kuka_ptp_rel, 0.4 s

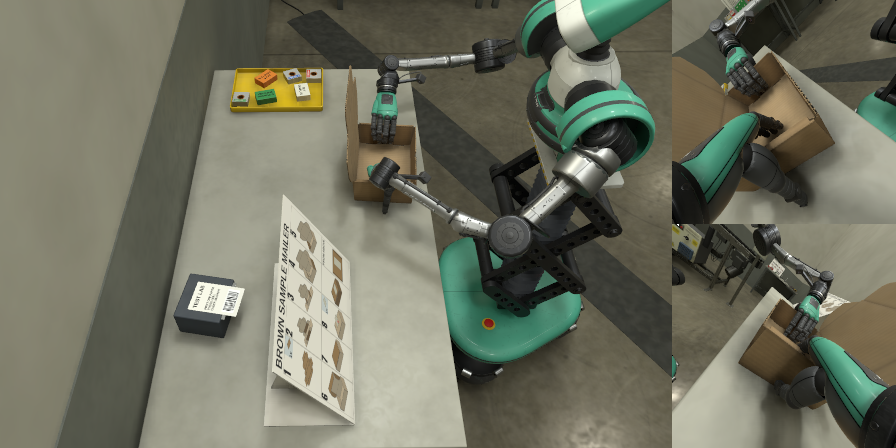R joints 26 39 -22 89 99 -75 -74, 463 -147 20, 4 38 -92, 6 92 38, 6, tips 15 37 122, 21 58 122, 4 57 123, -12 61 122, -27 76 109. L joints 51 33 -52 85 86 -75 -60, 483 72 16, 1 -3 -100, 8 100 -3, 96, tips 15 12 123, 21 -106 124, 4 -106 126, -13 -107 122, -28 -105 102. Torso joints 291. Base. Camera 619 1159 1208, 0 -63 -77, -100 0 0

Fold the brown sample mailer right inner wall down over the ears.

R: PTP_REL {A1 -2.11, A2 -3.24, A3 3.71, A4 -6.21, A5 7.33, A6 -2.19, A7 -8.32}
R: GRIP(0.0)
R: SET_ring({ring_x 0.0, ring_y -5.7, ring_z -2.0})
R: SET_little({little_x -0.3, little_y -1.4, little_z 0.3})
L: PTP_REL {A1 0.22, A2 -0.35, A3 -0.10, A4 -0.50, A5 -0.05, A6 -0.09, A7 -0.06}
L: SET_middle({middle_x 0.1, middle_y -1.2, middle_z -0.4})
SET_base({forward 0.0, left 0.2, turn_left 0.04})
